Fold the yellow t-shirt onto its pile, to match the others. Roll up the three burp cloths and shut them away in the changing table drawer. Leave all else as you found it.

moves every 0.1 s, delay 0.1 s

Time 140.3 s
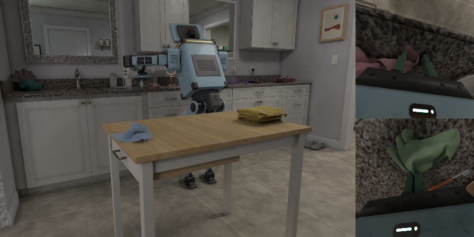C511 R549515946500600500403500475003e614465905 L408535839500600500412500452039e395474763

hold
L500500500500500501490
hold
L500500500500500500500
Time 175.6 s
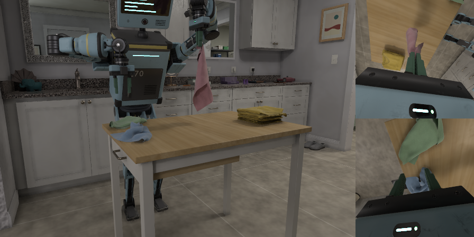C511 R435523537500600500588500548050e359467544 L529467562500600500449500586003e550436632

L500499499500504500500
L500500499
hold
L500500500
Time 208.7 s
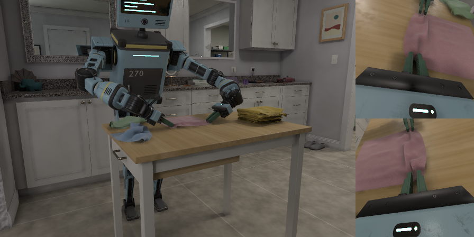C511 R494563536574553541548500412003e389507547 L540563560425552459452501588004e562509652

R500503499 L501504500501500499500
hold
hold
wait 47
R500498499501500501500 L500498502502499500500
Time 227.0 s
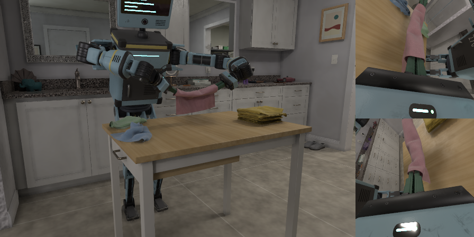C511 R499524551562547562542547422003e395476540 L547524577414547481458453578003e574482660

hold
hold
hold
hold
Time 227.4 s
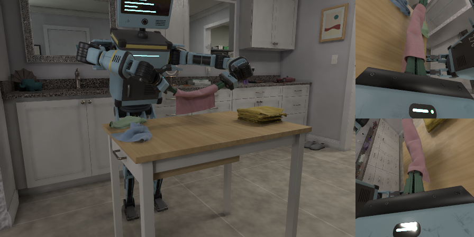C511 R499524551562547562542547422003e395476540 L547524577414547481458453578003e574482660

hold
hold
hold
hold
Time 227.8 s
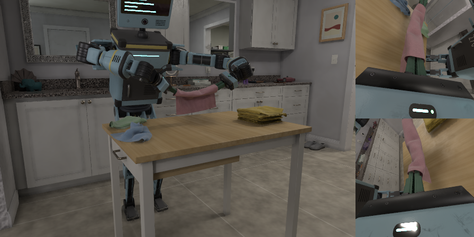C511 R499524551562547562542547422003e395476540 L547524577414547481458453578003e574482660

hold
hold
hold
hold
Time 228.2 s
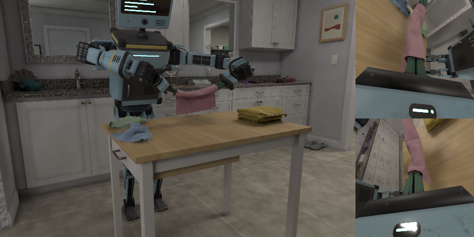C511 R499524551562547562542547422003e395476540 L547524577414547481458453578003e574482660

hold
hold
hold
R501506498 L501505498
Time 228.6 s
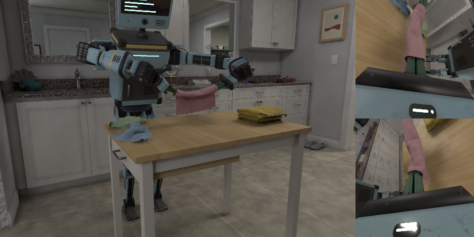C511 R499524551562547562542547422003e395476540 L547524577414547481458453578003e574482660

R502511496e504511501 L502511497
R502513497e504514502 L503514497e496511495
R502513498e503513502 L502513498e496512496
R502512500e503512502 L501511499e497510497
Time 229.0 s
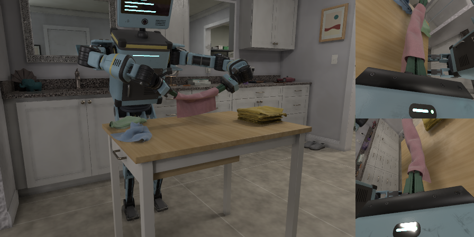C511 R500529550563547562542547422003e397481541 L548529575414547481458453578003e573486658

R501512500e502513502 L501512500e497510498
R500510500e501511502 L501511499e497509498
R500511500e500511502 L501511500e498509498
R500512502e500511502 L500511502
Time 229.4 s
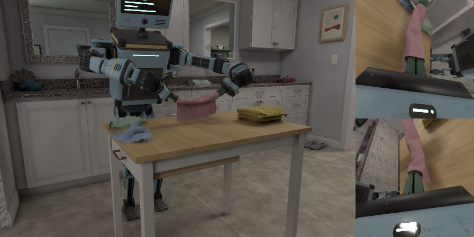C511 R500534550562547562542547422003e397486542 L548534575414547482458453578003e572490657

R499510504e498510502 L499510504
R497510507e495512502 L497510507
R495510509e492514502 L496511509
R494510511e490515502 L495510511
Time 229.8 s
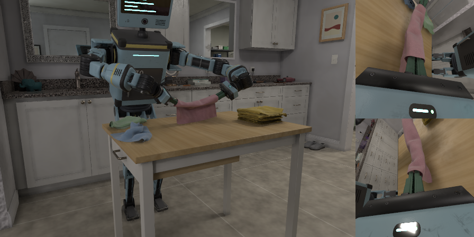C511 R499539552563547562542547422003e395492543 L547538578414547481458453578003e572492659

R494510513e490514502 L494509513
R494510514e489514503 L494510515
R494509513e490511502 L494510514
R493510513 L494510513
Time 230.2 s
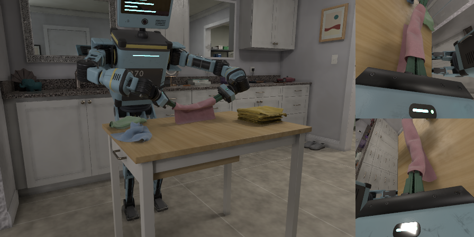C511 R497543558563547562542547422003e390497544 L545543584414547481458453578003e573493665

R493510512 L494510512
R494509512 L494509511
R495510511 L495509511
R495510510 L495509511
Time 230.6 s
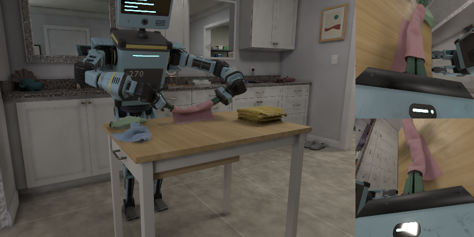C511 R494547563563547562542547422003e387500544 L542547589414547481458453578003e574494670

R495510510 L496509510
R495509510 L496510510
R496509510 L496510510499500500500
R496509510499500500500 L495509510
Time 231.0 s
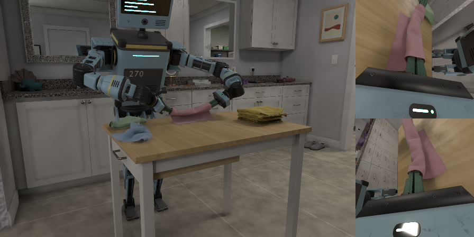C511 R492551568563547562542547422003e385502545 L540551593414547481458454578003e574496674

R495509510 L496509510
R495509510 L496509510
R495509510 L495509510499500499500
R495509510499500499500 L495509510
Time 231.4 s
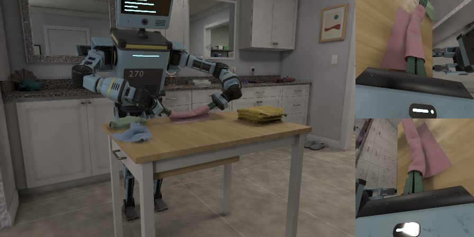C511 R490555572563548562542546422003e383504546 L538555598414547481457455578003e574497678

R494509510 L496509510
R495509509 L495509510499500500500
R496508508499500500500 L495508509e500498506
R497505505 L498505505
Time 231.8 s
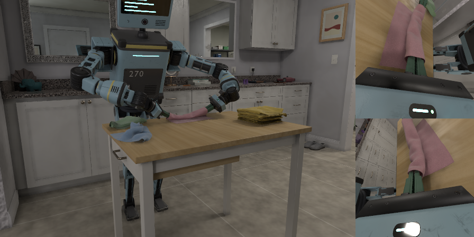C511 R488559576563548561543544421003e381506547 L535559602414547480457456579003e574497681

hold
hold
R500500500 L500500500500500499500
hold
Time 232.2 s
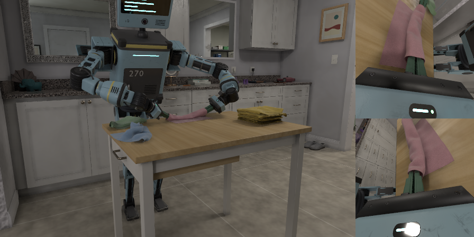C511 R487560576563548561543544421003e381506547 L535559602415548480457456579003e574497681

hold
R500501500500500500515 L500501500500500500504
R500502500500500500507 L500502500500500500506
hold
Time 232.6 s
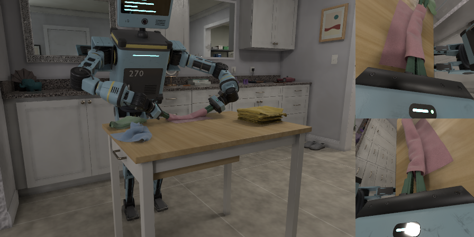C511 R487560577563548561543544421016e381506547 L535560602415548480457456579003e574497681

R500501500 L501501500
R499501499500500500497 L502501501
R498500498 L504500501
R497499497500500500506 L507498502
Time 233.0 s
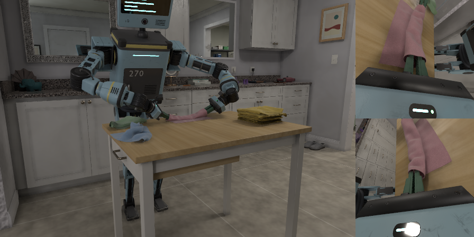C511 R487560576563548561543544421003e380506547 L536560602415548480457456579008e574497681

R496498496 L509497502
R495498496 L510497503
R494498496 L510497503
R494497496 L510497503
